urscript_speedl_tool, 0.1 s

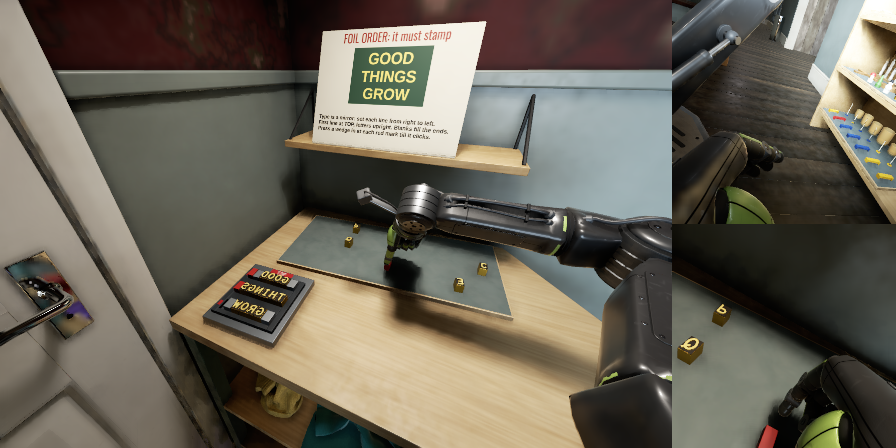R 134 390 513, -19 98 8, 41 0 91, 21, tips 15 21 125, 16 72 125, 6 43 74, -10 40 66, -21 39 60. L -307 897 -331, -18 56 -81, -96 6 26, 96, tips 15 12 123, 21 -106 124, 4 -106 125, -13 -107 122, -28 -104 102. Base. Head -26 31. Camera 1299, 0 51 86, 100 0 0

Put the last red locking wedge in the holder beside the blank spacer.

speedl(in_tool([0.000, 0.000, 0.000, 0.00, 0.00, 0.00]), a=5) # right
rq_move(199) # right
set_thumb([0.000, 0.000, 0.000]) # right
set_index([0.000, 0.000, 0.000]) # right
set_middle([0.000, 0.000, 0.000]) # right
set_ring([0.000, 0.000, 0.000]) # right
set_little([0.000, 0.000, 0.000]) # right
speedl(in_tool([0.000, 0.000, 0.000, 0.00, 0.00, 0.00]), a=5) # left
rq_move(0) # left
set_thumb([0.000, 0.000, 0.000]) # left
set_index([0.000, 0.000, 0.000]) # left
set_middle([0.000, 0.000, 0.000]) # left
set_ring([0.000, 0.000, 0.000]) # left
set_little([0.000, 0.000, 0.000]) # left
set_base([0.000, 0.000, 0.00])
set_head([0.00, 0.00])
